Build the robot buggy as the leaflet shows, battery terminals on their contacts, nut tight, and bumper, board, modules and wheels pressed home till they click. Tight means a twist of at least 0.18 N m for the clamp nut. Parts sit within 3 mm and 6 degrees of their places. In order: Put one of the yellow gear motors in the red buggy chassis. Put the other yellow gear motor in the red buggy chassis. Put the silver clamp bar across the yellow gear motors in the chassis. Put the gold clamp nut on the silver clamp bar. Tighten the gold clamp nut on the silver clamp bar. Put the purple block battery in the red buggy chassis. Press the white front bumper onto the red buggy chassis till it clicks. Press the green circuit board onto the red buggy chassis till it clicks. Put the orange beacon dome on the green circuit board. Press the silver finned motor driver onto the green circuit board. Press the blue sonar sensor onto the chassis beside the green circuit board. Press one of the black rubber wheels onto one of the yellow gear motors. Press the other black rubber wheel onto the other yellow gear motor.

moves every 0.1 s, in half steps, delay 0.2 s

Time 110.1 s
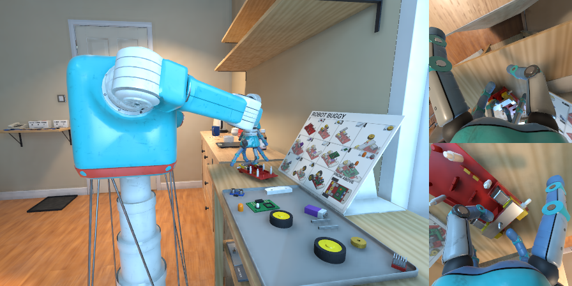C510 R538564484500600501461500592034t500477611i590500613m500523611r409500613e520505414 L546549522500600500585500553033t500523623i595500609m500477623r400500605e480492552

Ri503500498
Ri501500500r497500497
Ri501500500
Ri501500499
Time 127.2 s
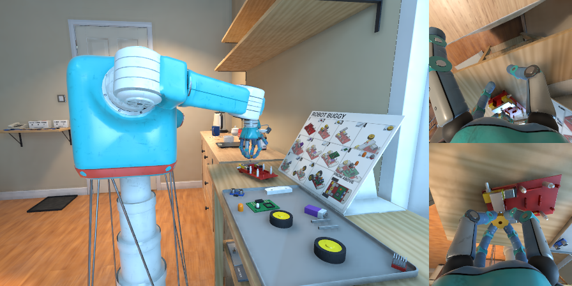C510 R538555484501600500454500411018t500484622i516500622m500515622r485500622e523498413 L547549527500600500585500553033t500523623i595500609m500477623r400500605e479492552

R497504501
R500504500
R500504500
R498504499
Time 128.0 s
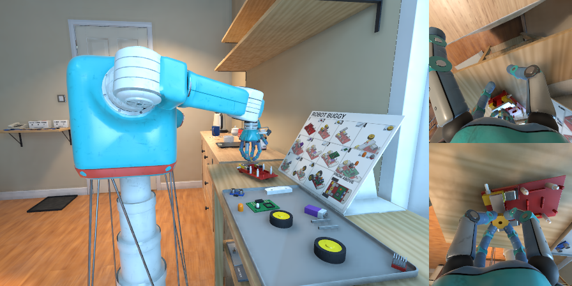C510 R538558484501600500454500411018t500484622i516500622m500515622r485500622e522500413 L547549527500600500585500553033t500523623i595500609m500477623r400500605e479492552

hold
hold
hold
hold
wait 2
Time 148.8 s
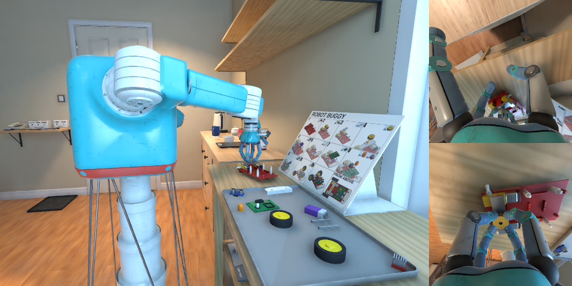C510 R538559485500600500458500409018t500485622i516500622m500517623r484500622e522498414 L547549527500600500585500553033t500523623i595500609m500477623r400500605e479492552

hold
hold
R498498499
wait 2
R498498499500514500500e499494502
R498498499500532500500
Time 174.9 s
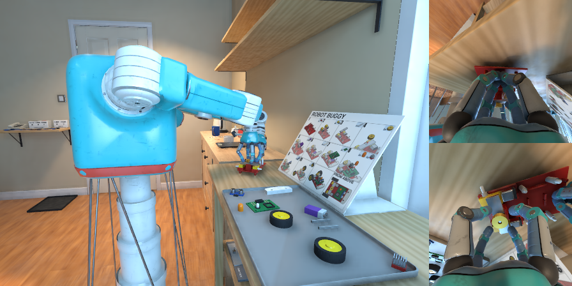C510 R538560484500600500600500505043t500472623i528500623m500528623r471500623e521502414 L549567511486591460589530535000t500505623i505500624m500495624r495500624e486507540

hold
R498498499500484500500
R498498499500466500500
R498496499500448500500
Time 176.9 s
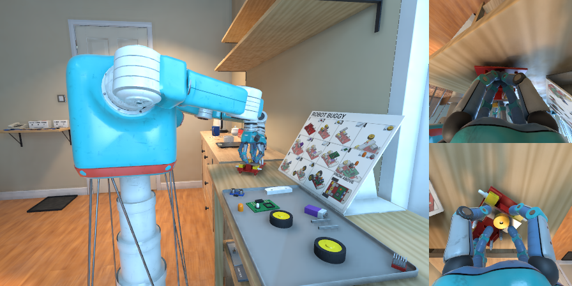C510 R538559484499600499410500543044t500471623i528500623m500528623r471500623e521499414 L549567511486591460589530535000t500505623i505500624m500495624r495500624e486507540

R501496498501408498500e505492498
R500496500500408500500
R499496502500410500500
R497498501500420500500
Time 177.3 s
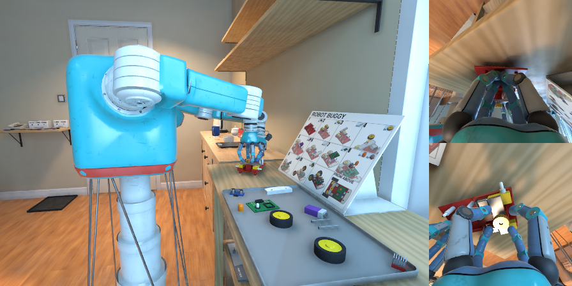C510 R538559484500600499403500475044t500471623i528500623m500528623r471500623e522498414 L549567511486591460589530535000t500505623i505500624m500495624r495500624e486507540

R498498499500434500500
R498496499500452500500
R500496500500468500500
R500496500500484500500
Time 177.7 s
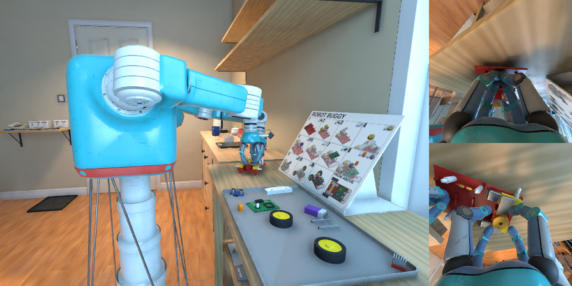C510 R538559484500600499427500431044t500471623i528500623m500528623r471500623e522498414 L549567511486591460589530535000t500505623i505500624m500495624r495500624e486507540

hold
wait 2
R498498499
hold
hold
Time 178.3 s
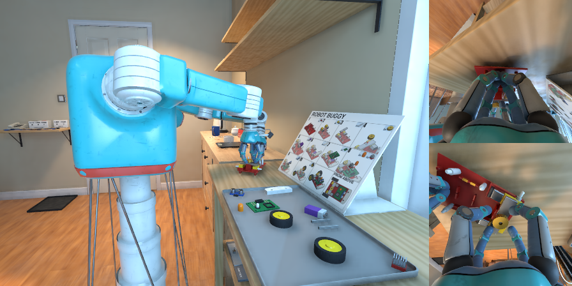C510 R538559484500600499432500426044t500471623i528500623m500528623r471500623e522498414 L549567511486591460589530535000t500505623i505500624m500495624r495500624e486507540

R498496499
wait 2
Rt500504500i496500500m500496500r504500500
Rt500505500m500495500r505500500
Ri496500500m500495500r505500500
Rt500505500i496500500m500495500r505500500
Rt500505500i496500500m500495500r505500500
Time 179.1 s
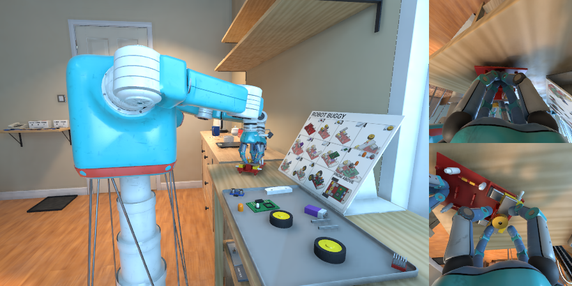C510 R538559484500600499432500427037t500475623i525500623m500525623r475500623e522498414 L549567511486591460589530535000t500505623i505500624m500495624r495500624e486507540

Ri496500500m500495500r505500500
Rt500505500i495500500m500495500r505500500
Rt500505500i495500500m500495500r505500500
Rt500505500i495500500m500495500r506500500
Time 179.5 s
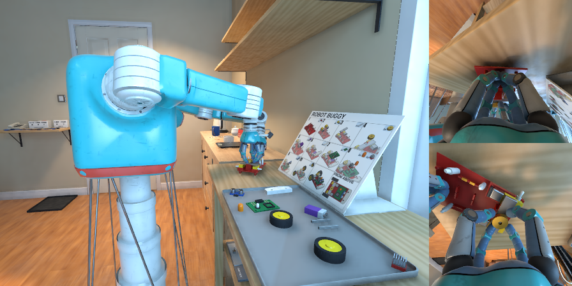C510 R538559484500600499432500427027t500480623i521500623m500520623r480500623e522498414 L549567511486591460589530535000t500505623i505500624m500495624r495500624e486507540

Rt500499500i495500500m500499500r501500500
Rt500501500i499500500m500497499r503500499
Rt500512494i485500492m500483491r517500491
Rt500521488i473500482m500471481r530500481
Rt500521488m500471481
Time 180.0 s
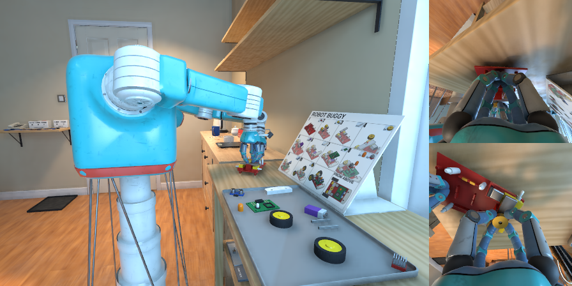C510 R538559484500600499432500427021t500483623i517500623m500517624r482500624e522498414 L549567511486591460589530535000t500505623i505500624m500495624r495500624e486507540

Rm500472482
Rt500519489
hold
hold
R500498500
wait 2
R500498500500514500500
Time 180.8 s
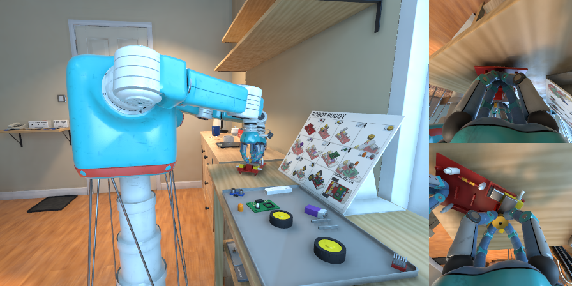C510 R538560484500600500432500427019t500484623i516500622m500516623r483500623e522498414 L549567511486591460589530535000t500505623i505500624m500495624r495500624e486507540

R497498501500530500500
R497498501500546500500t500520488i473500482m500471481r529500480
R499498502500562500500t500523486i470500479m500468478r532500477e499496502
R500498500500574500500t500520488i473500482m500471481r529500481
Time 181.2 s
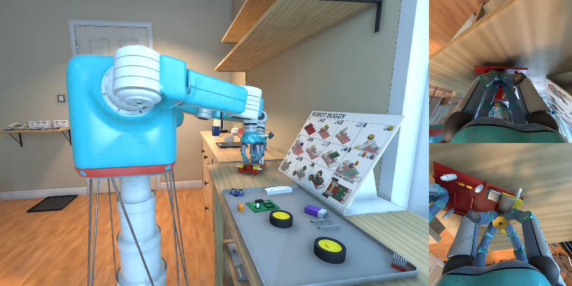C510 R538560484500600500418500443019t500484623i516500622m500516623r484500623e522499414 L549567511486591460589530535000t500505623i505500624m500495624r495500624e486507540

R500498500500580500500t500522486i470500479m500468478r532500478
R500498500500584500500t500524484i467500476m500465474r534500474
R500498500500584500500t500526482i466500473m500464472r536500472
R499498502500586500500
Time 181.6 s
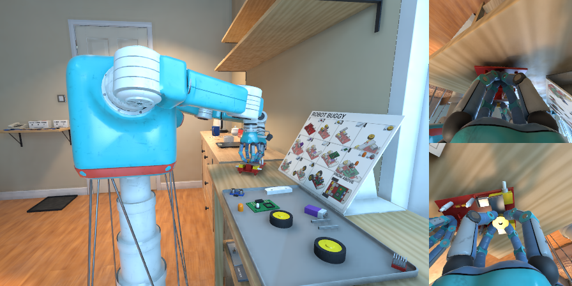C510 R538560484500600500400500498019t500485623i516500622m500516623r484500623e522499414 L549567511486591460589530535000t500505623i505500624m500495624r495500624e486507540

R499498502500586500500e496498503
R500496500500584500500
R500496500500584500500
R500498500498586499500
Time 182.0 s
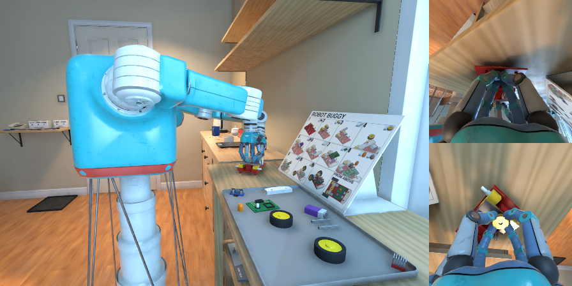C510 R538560484499600500419500559018t500485622i516500622m500516623r484500623e522499414 L549567511486591460589529535000t500505623i505500624m500495624r495500624e486507540

R497498501500584500500
R499496502500584500500
R500496500500586500500e502498501
R499498502500584500500
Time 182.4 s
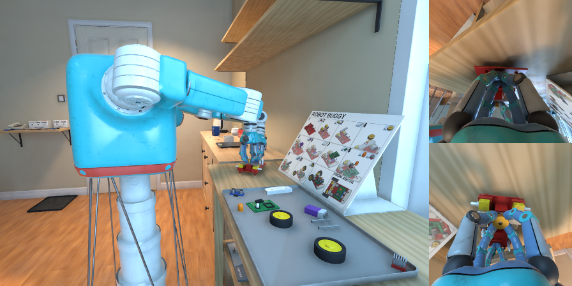C510 R538560484499600500471500596018t500485622i516500622m500516623r484500623e521500414 L549567510486591460589529535000t500505623i505500624m500495624r495500624e486507540

R502496501500584500500
R500496500500586500500
R500498500500586500500
R500498500500584500500
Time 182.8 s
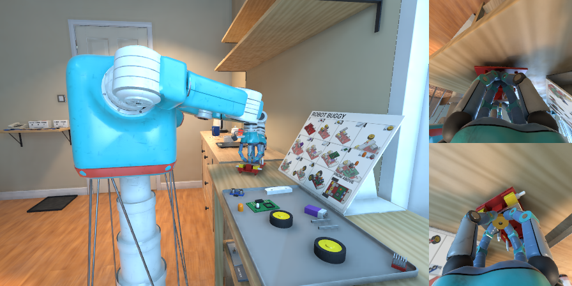C510 R538560484500600500534500594018t500485622i516500622m500516623r484500623e521501414 L549567511486591460589530535000t500505623i505500624m500495624r495500624e486507540

R500496500500586500500t500523484i469500477m500467476r533500476
R497496501500586500500t500525483i466500474m500464473r535500473e500498500
R497496501500582500500t500523485i469500477m500467476r533500476
R500496500500572500500t500519489i475500484m500473483r527500483
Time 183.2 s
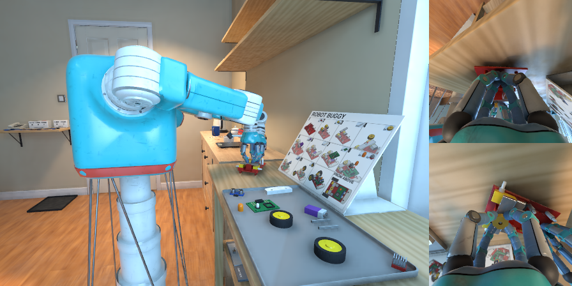C510 R537560484500600501584500554018t500484622i516500622m500516623r484500623e521501414 L549567511486591460589530535000t500505623i505500624m500495624r495500624e486507540

R500496500500562500500
R500496500500544500500
R498496499500528500500
R498496499500514500500
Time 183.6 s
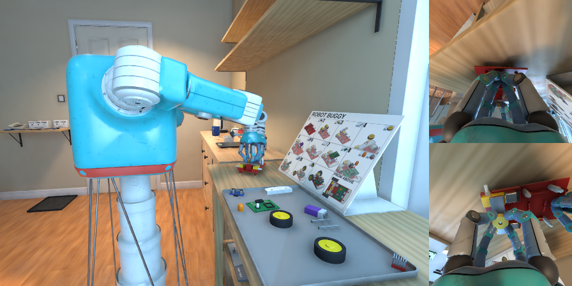C510 R537560484500600501599500511019t500484623i516500622m500516623r484500623e521502414 L549567511486591460589530535000t500505623i505500624m500495624r495500624e486507540

R500496500500506500500
hold
hold
hold
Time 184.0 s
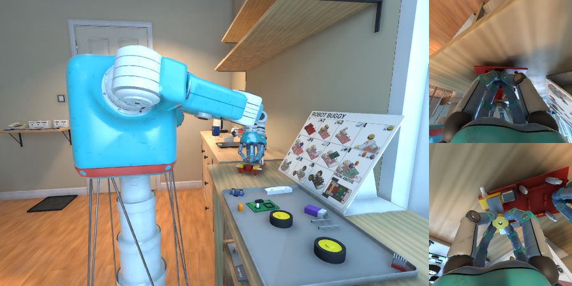C510 R537560484500600500600500504019t500484623i516500622m500516623r484500623e521502414 L549567510486591460589530535000t500505623i505500624m500495624r495500624e486507540

Rt500510495i486500493m500485493r515500493
Rt500500499i499500500m500499500r501500500
Rt500498500i501500500m500501500r499500500
Rt500498500i502500500m500503500r498500500
R500498500t500497499i503500499m500503499r497500499
Rt500493500i508500500m500508499r492500499
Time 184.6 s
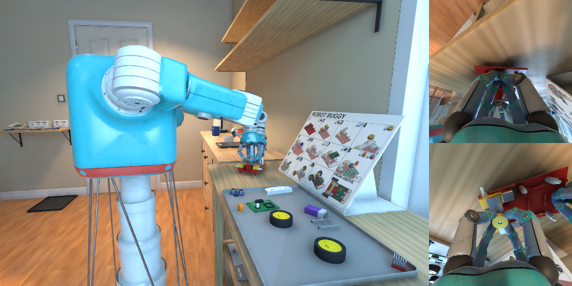C510 R537560484500600501600500504024t500481623i518500623m500518624r481500624e521502414 L549567510486591460589530535000t500505623i505500624m500495624r495500624e486507540

Rt500490500i511500500m500510500r490500499
Rt500492501i508500501r492500500
Rt500496500m500505500
Ri502500500m500502500
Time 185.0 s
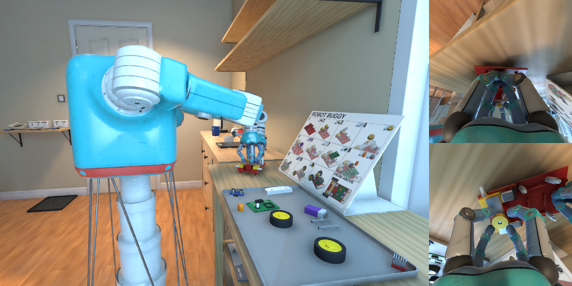C510 R538560484500600501600500504041t500473623i526500623m500527623r473500623e521502414 L549567510486591460589530535000t500505623i505500624m500495624r495500624e486507540

Ri501500500
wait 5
R500496500500484500500
R500496500500466500500
R498496499500448500500
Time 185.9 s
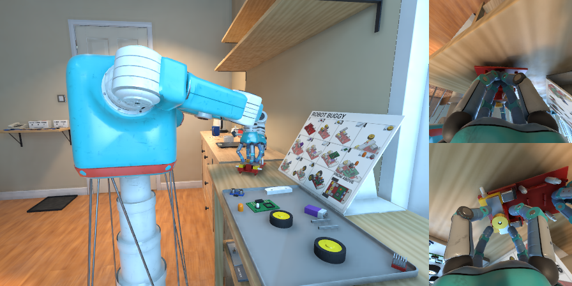C510 R538560484500600501600500506043t500472623i528500623m500528623r472500623e521502414 L549567510486591460589530535000t500505623i505500624m500495624r495500624e486507540

R498496499500432500500
R498496499500420500500
R498496499500412500500e505490498
R498496499500408500500
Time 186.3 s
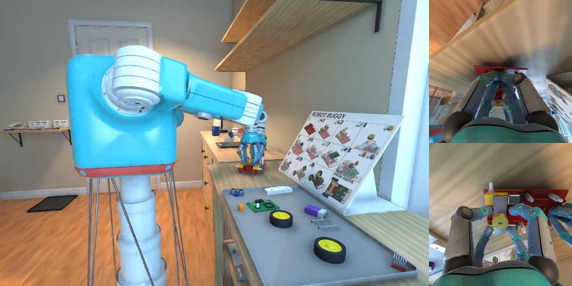C510 R538560484500600500588500548043t500472623i528500623m500528623r472500623e521502414 L549567510486591460589530535000t500505623i505500624m500495624r495500624e486507540

R501496498500408500500
R500496500500408500500
R498498499500408500500
R497498501500408500500
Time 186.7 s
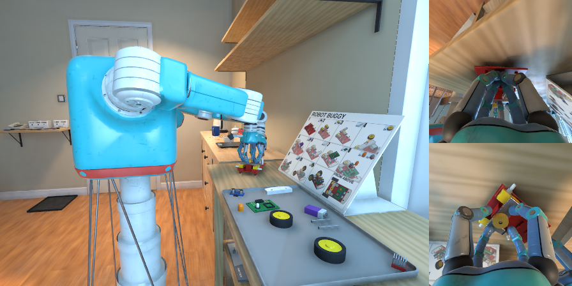C510 R538559484499600500536500593043t500472623i528500623m500528623r472500623e522500414 L549567510486591460589530535000t500505623i505500624m500495624r495500624e486507540

R500496500500408500500
R500496500500408500500e499490502
R498496499500408500500
R498496499500408500500
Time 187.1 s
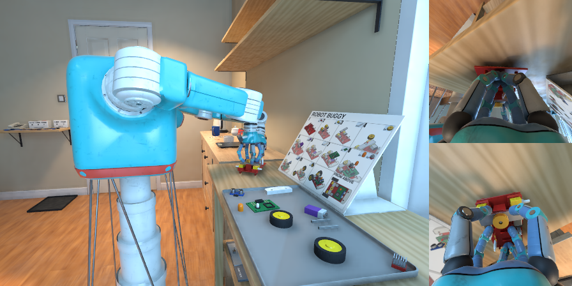C510 R538560484499600500468500595043t500472623i528500623m500528623r472500623e522500414 L549567510486590460589530535000t500505623i505500624m500495624r495500624e486507540

R498498499500408500500
R500498500500408500500
R500498500500408500500
R497496501500406500500
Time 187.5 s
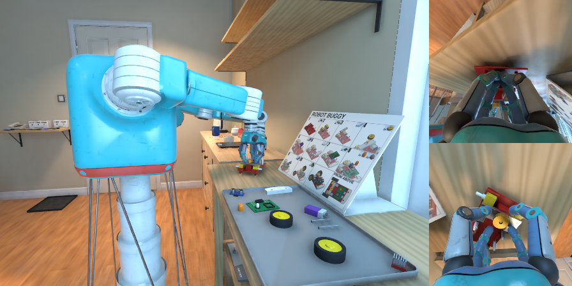C510 R538559484499600500414500551043t500472623i528500623m500528623r472500623e522499414 L549567510486591460589530535000t500505623i505500624m500495624r495500624e486507540

R497496501500408500500e503492499
R500496500501408498500
R500496500501410498500
R500496500500420500500
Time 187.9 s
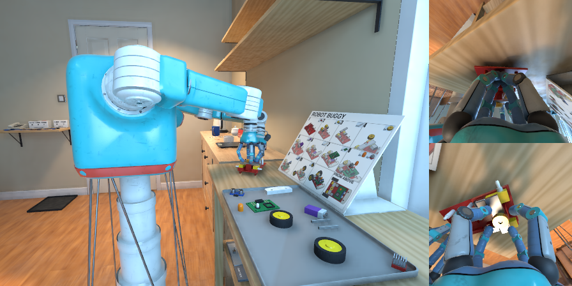C510 R538560484500600499401500484043t500472623i528500623m500528623r472500623e522498414 L549567510486591460589530535000t500505623i505500624m500495624r495500624e486507540

R500498500500434500500
R498498499500452500500
R499496497500470500500
R501496498500484500500
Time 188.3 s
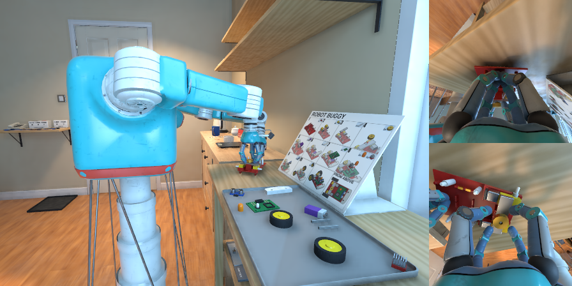C510 R538560484500600500425500434043t500472623i528500623m500528623r472500623e522498414 L549567510486591460589530535000t500505623i505500624m500495624r495500624e486507540

hold
hold
Rt500504500i496500500m500496500r504500500
Rm500495500r505500500
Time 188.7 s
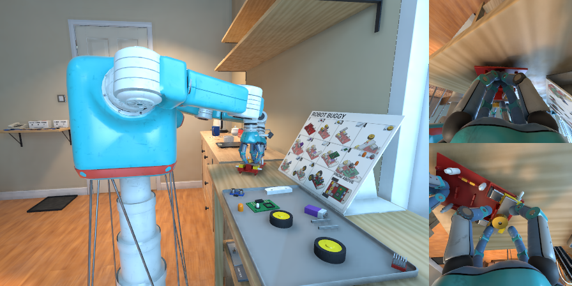C510 R538560484500600500433500426043t500472623i528500623m500528623r472500623e522498414 L549567510486590460589530535000t500505623i505500624m500495624r495500624e486507540

Rt500504500i495500500
Rt500504500i495500500m500495500r505500500
Rt500504500i495500500m500495500r505500500
Rt500504500i495500500m500495500r505500500
Rt500504500i495500500m500495500r505500500
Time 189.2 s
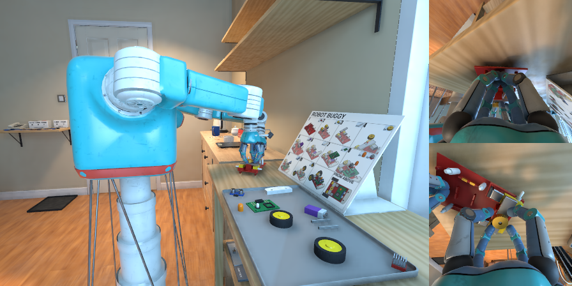C510 R538560484500600500433500426033t500477623i523500623m500523623r477500623e522498414 L549567510486590460589530535000t500505623i505500624m500495624r495500624e486507540

Rt500504500i495500500m500495500r505500500
Rt500504500i495500500m500495500r505500500
Rt500504500i495500500m500499500r500500499
Rt500501500i498500499m500497499r503500499
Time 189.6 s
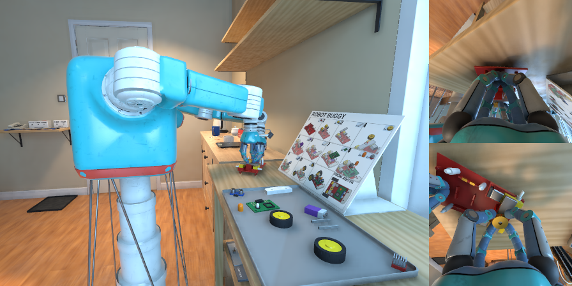C510 R538559484500600500433500426023t500482623i518500623m500518624r481500624e522498414 L549567510486591460589530535000t500505623i505500624m500495624r495500624e486507540

Rt500510495i484500491m500483491r518500491
Rt500519488i472500481m500470481r531500481
Ri473500482m500472482r529500482
hold
Rt500517490
hold
Ri474500483
R497498501
R497500501
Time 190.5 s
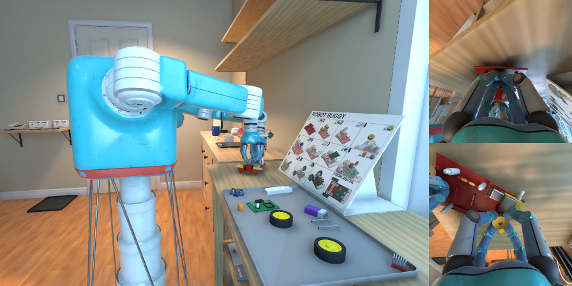C510 R538560484500600500432500426019t500484622i516500622m500517623r483500623e522498414 L549567510486591460589530535000t500505623i505500624m500495624r495500624e486507540

hold
Rt500519488i471500480m500470479r530500479
Rt500522486i468500476m500467476r533500476
Rt500524483i465500472m500465472r536500472
R499498502500502500500t500524484i466500473
R499498502500514500500
R499498502500528500500t500523484
R500498500500546500500e499496502
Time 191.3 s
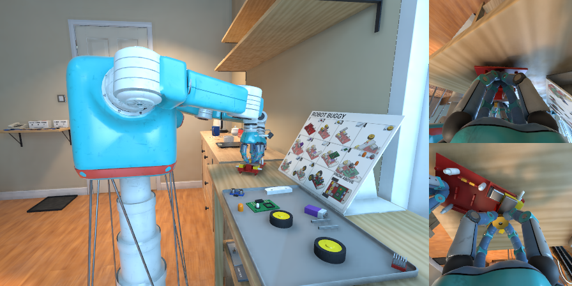C510 R538560484500600500429500429018t500485622i515500622m500516622r484500623e522498414 L549567510486591460589530535000t500505623i505500624m500495624r495500624e486507540

R500498500500562500500
R500498500500574500500
R497496501500580500500
R497496501500584500500
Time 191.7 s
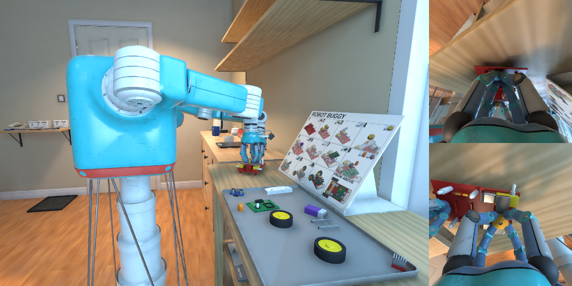C510 R538560484500600499406500466018t500485622i515500622m500516622r484500623e522498414 L549567510486591460589530535000t500505623i505500624m500495624r495500624e486507540

R499498502500584500500t500521486i468501476m500467476r533501476
R500498500500582500500t500517490i473501482m500472482r528501482e499498502
R500496500498582499500t500520487i470501478m500469478r531501478
R500496500498584499500t500522485i467501474m500466474r534501474
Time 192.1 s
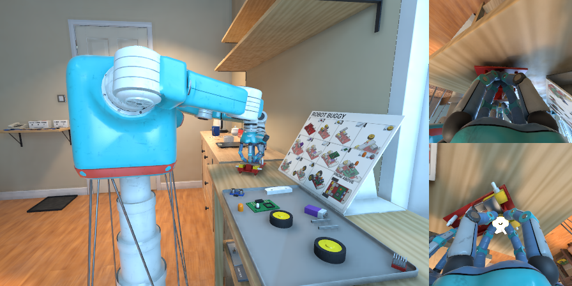C510 R538560484499600500404499528019t500484622i516500622m500516623r484500623e522499414 L549567510486591460589530535000t500505623i505500624m500495624r495500624e486507540

R500498500500582500500t500524484i466501473m500465473r535501473
R500498500500572500500i466501473r535501473
R500496500500560500500i466501473r535501473
R499496502500544500500i466501473r535501473
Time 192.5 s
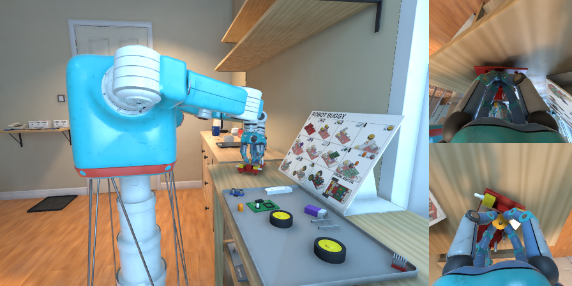C510 R538560484499600500437500578018t500484622i515500622m500516622r484500623e522500414 L549567510486591460589530535000t500505623i505500624m500495624r495500624e486507540

R500498500500528500500
R500498500500514500500
hold
hold
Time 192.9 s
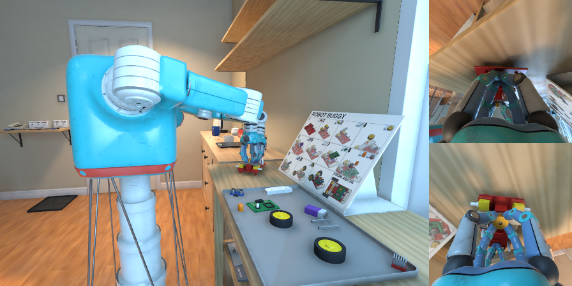C510 R538560484499600500457500590018t500484622i515500622m500516622r484500623e522500414 L549567511486591460589530535000t500505623i505500624m500495624r495500624e486507540

R500496500500514500500
R500496500500530500500
R500496500498546499500e499494502
R499496502498562499500t500519489i472501481m500471481r529501481
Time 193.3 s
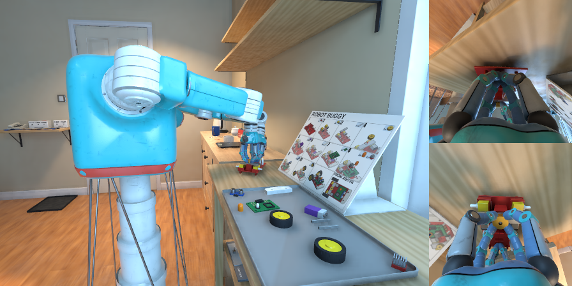C510 R538560484499600500468499595018t500484622i515500622m500516622r484500623e522500414 L549567510486591460589530535000t500505623i505500624m500495624r495500624e486507540

R499498502500574500500t500517490i474501483m500474483r526501483
R497498501500580500500i473501482m500472482r528501482
R500498500500582500500t500521487i470501478m500469478r531501478
R500498500500584500500t500520488i471501480m500470480r530501480
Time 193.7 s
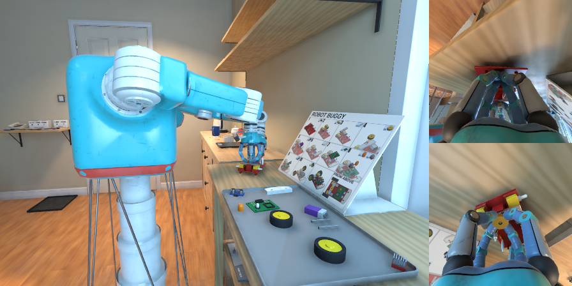C510 R538560484499600500520500598019t500484622i516500622m500516623r483500623e521500414 L549567510486591460589530535000t500505623i505500624m500495624r495500624e486507540

R500498500500584500500t500518489i473501482m500472482r528501482
R497498501500584500500t500521487i470501478m500469478r531501478e500498500
R500498500500584500500t500518489i473501482m500472482r528501482
R500498500500584500500t500521487i470501478m500469478r531501478
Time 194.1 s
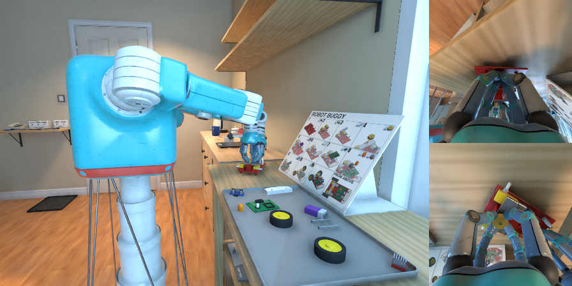C510 R538560484500600501574500567019t500484622i515500622m500516622r483500623e521501414 L549567511486591460589530535000t500505623i505500624m500495624r495500624e486507540

R498498499500574500500t500517490i474501483m500474483r527501483
R498498499500560500500t500519488i471501480m500471480r530501480
R500498500500542500500t500517490i474501483m500473483r527501483
R498498499500528500500i474501483r527501483
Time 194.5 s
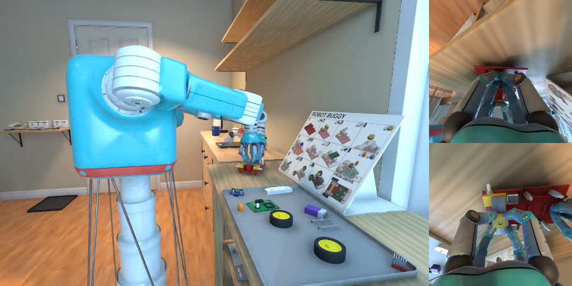C510 R538560484500600501598500517019t500484622i516500622m500516622r484500623e521502414 L549567510486591460589530535000t500505623i505500624m500495624r495500624e486507540

R498498499500514500500t500519488i471501480m500470480r530501480
R500498500500504500500t500522486i468501477m500467477r533501477
Rt500524484i466501473m500465473r535501473
Ri466501473r535501473
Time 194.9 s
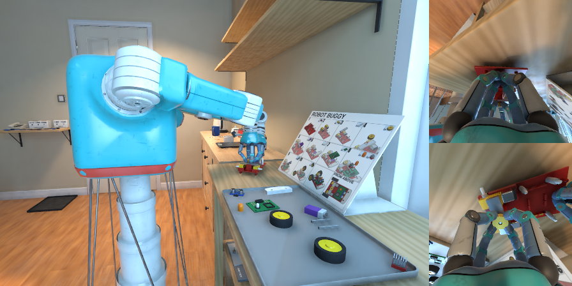C510 R538560484500600501600500504019t500484622i515500622m500516622r484500623e521502414 L549567510486591460589530535000t500505623i505500624m500495624r495500624e486507540

Rt500522486i468501477m500468477r533501477
Rt500517490i474501484m500474483r527501483
Rt500513493i480501489m500479489r521501489
R498496499t500505498i493500497m500492497r508500497
Rt500499500i501500500m500501500r499500500
Rt500498500i502500500m500502500r498500500
Rt500497499i502500499m500503499r497500499
Rt500496499i503500499m500503499r497500499
Rt500490501i511500500m500510500r490500500
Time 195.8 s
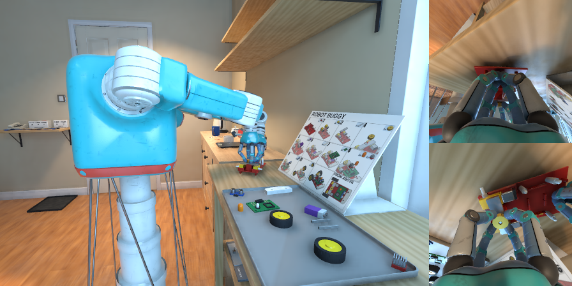C510 R538560484500600501600500505024t500482623i518500623m500519623r481500623e521502414 L549567510486591460589530535000t500505623i505500624m500495624r495500624e486507540

Rt500492501r491500500
Rt500494501i508500501m500507501
Rr497500500
Rt500499500m500502500
